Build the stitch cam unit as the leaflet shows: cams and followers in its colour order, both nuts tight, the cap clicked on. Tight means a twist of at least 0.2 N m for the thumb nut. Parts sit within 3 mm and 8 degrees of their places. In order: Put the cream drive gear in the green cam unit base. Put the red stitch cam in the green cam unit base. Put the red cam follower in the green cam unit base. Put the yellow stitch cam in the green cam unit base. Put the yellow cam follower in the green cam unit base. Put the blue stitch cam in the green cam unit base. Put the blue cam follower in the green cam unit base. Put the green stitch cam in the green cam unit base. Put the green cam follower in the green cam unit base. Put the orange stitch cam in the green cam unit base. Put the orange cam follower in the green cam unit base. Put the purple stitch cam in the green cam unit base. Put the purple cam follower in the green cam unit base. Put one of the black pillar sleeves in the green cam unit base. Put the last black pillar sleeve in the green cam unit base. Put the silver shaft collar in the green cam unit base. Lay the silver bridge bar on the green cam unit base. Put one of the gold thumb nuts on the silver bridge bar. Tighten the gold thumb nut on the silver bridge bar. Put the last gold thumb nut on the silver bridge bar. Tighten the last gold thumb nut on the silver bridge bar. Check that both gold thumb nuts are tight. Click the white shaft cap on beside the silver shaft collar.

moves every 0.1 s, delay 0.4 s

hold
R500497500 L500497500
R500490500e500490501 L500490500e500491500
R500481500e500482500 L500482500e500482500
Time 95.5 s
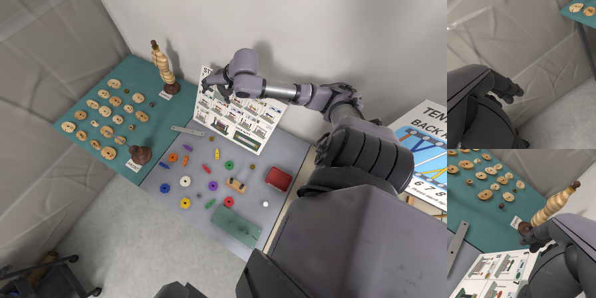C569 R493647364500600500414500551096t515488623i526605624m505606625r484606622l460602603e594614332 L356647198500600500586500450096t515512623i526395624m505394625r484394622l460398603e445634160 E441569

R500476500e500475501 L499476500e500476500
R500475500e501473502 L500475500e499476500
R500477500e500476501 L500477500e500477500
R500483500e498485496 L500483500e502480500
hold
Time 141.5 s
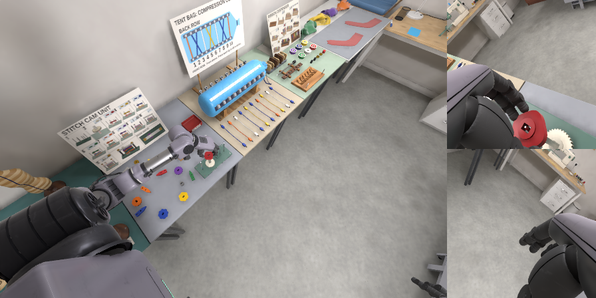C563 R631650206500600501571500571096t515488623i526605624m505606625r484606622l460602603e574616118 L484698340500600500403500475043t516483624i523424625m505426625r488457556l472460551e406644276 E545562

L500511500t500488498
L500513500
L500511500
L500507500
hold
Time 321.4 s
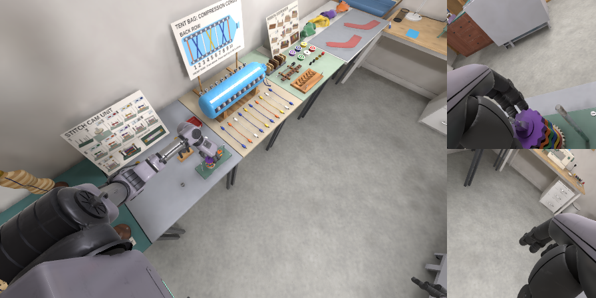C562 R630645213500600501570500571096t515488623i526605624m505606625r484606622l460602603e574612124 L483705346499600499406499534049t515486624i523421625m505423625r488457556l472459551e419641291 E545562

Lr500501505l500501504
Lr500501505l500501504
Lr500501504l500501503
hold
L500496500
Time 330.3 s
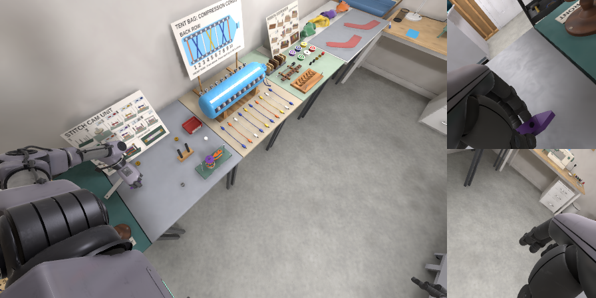C562 R630645213500600501570500571096t515488623i526605624m505606625r484606622l460602603e574612124 L386717315499600500428499569013t515468624i522439626m505440626r488458556l472460551e372602290 E545562

L544489509
L545489510
L544490510500501500500
L544489509
L544487509
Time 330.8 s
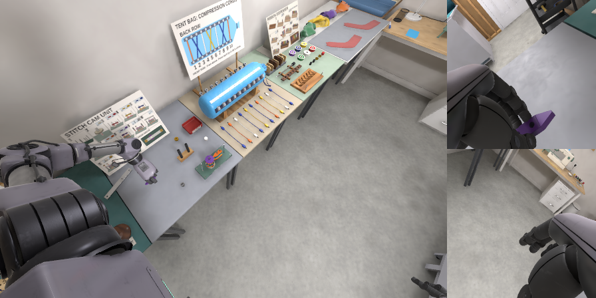C562 R630645213500600500570500571096t515488623i526605624m505606625r484606622l460602603e574612124 L409711320499600500429499570013t515468624i522439626m505440626r488458556l472460551e373600293 E545562

L541483511500501499500
L539478513500502499500
L537475514500502500500
L536474514500502500500
L536474514500502500500
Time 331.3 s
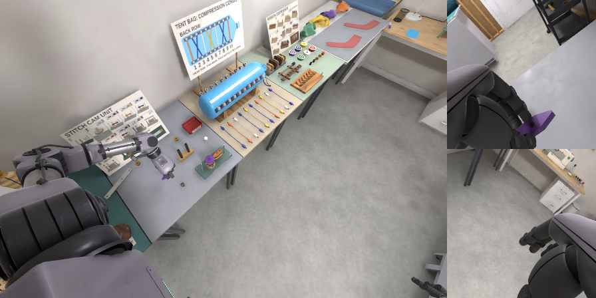C562 R630645213500600500570500571096t515488623i526605624m505606625r484606622l460602603e574612124 L431705325499600500429499571013t515468624i522439626m505440626r488458556l472460551e377607294 E545562

L535476514500502500500
L532482516
L530490518500501500500
L527496519
L527499520
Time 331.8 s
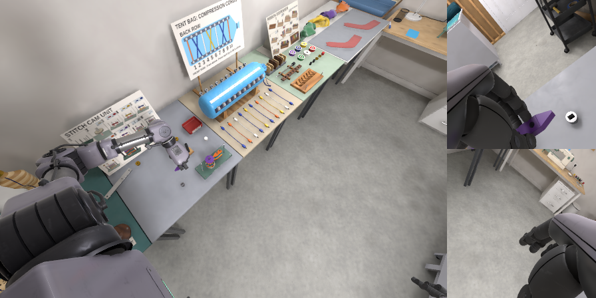C562 R630645213500600500570500571096t515488623i526605624m505606625r484606622l460602603e574612124 L450692332499600500432499574013t515468624i522439626m505440626r488458556l472460551e384614297 E545562

L526500520
L528500521
L528499521
L528499522
L529500522
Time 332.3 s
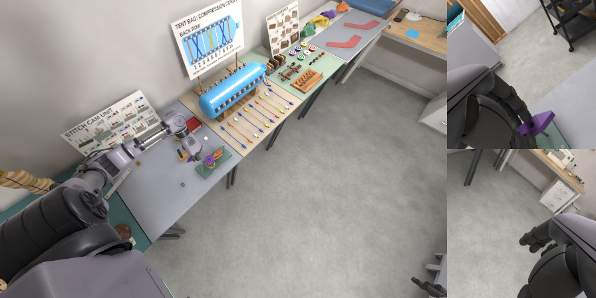C562 R630645213500600500570500571096t515488623i526605624m505606625r484606622l460602603e574612124 L466688343499600500433500574013t515468624i522439626m505440626r488458556l472460551e405630300 E545562

L530501520
L532502515
L532504509
L530507505
L524510503
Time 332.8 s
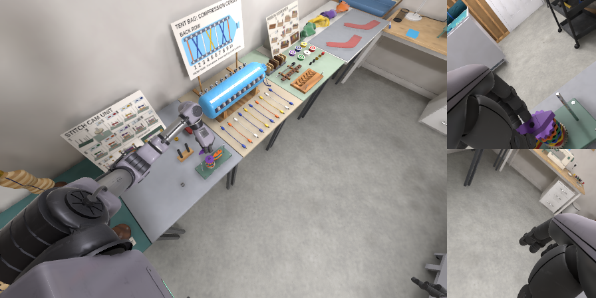C562 R630646213500600500570500571096t515488623i526605624m505606625r484606622l460602603e574612124 L479688353499600500433500574013t515468624i522439626m505440625r488458556l472460551e424634304 E545562

L515514502
L507515501
L501513500
L500510500
hold
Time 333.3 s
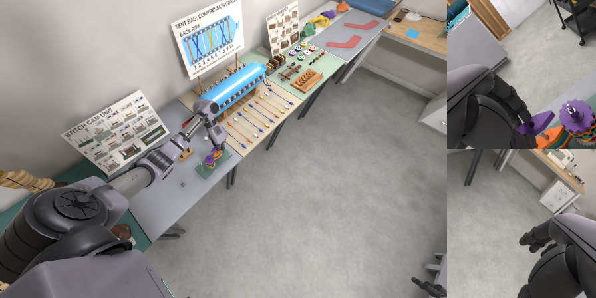C562 R630645213500600500570500571096t515488623i526605624m505606625r484606622l460602603e574612124 L494692357499600500433500574013t515468624i522439625m505440625r488458556l472460551e444635306 E545562

hold
L499500500
hold
hold
hold
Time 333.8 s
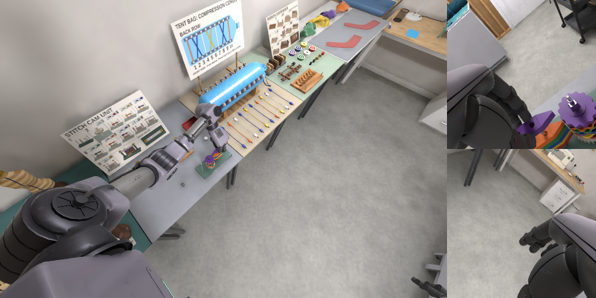C562 R630645213500600501570500571096t515488623i526605624m505606625r484606622l460602603e574612124 L494697357499600500433499574013t515468624i522439625m505440625r488458556l472460551e448634306 E545562

L501501501499499500500
L501502501498498500500
L501503501499498499500
L500504501
L499506500
L500506500
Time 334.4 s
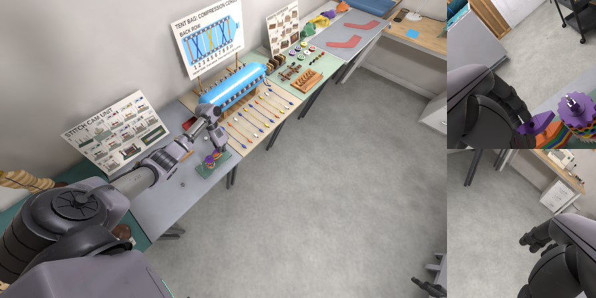C562 R630645213500600501570500571096t515488623i526605624m505606625r484606622l460602603e574612124 L494697357499600499433500574013t515468624i522439625m505440625r488458556l472460551e448634306 E545562

L500507500
L500508500
L501507500
L500507500
L501507501
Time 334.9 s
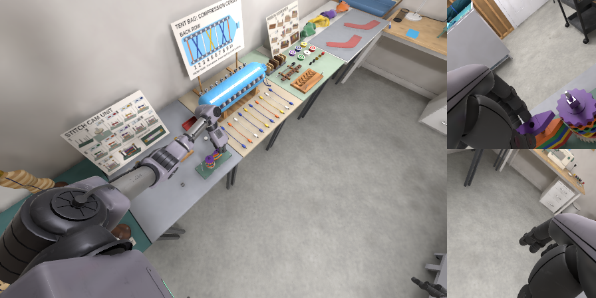C562 R630645213500600501570500571096t515488623i526605624m505606625r484606622l460602603e574612124 L494700357500600499432501573013t515468624i522439626m505440625r488458556l472460551e449634307 E545562

L500507500
L500504500
hold
hold
Lt501494499i500503499m500503499
